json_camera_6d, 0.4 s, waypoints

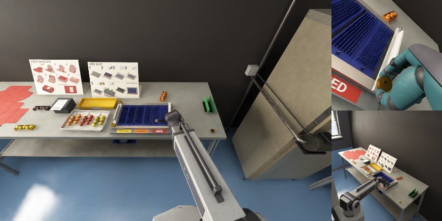R 29 95 971, 0 69 72, 7 -72 69, 21, tips 15 29 121, 24 64 123, 7 66 123, -8 29 69, -17 28 69. Base. Head 1 46. Camera 832, 0 -70 -72
{"arm": {"position": [0.029, 0.095, 0.971], "rotation": [-0.998, -0.049, 0.045, 0.067, -0.719, 0.691], "gripper": 0.021, "thumb": [0.015, 0.029, 0.121], "index": [0.024, 0.064, 0.123], "middle": [0.007, 0.066, 0.123], "ring": [-0.008, 0.029, 0.069], "little": [-0.017, 0.028, 0.069]}, "base": [0.000, 0.000, 0.000], "head": [0.025, 0.800]}

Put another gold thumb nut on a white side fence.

{"arm": {"position": [0.029, 0.096, 0.971], "rotation": [-0.999, -0.036, 0.033, 0.049, -0.717, 0.696], "gripper": 0.023, "thumb": [0.015, 0.028, 0.121], "index": [0.024, 0.066, 0.123], "middle": [0.007, 0.067, 0.123], "ring": [-0.008, 0.029, 0.070], "little": [-0.017, 0.028, 0.070]}, "base": [0.000, 0.000, 0.000], "head": [0.027, 0.800]}
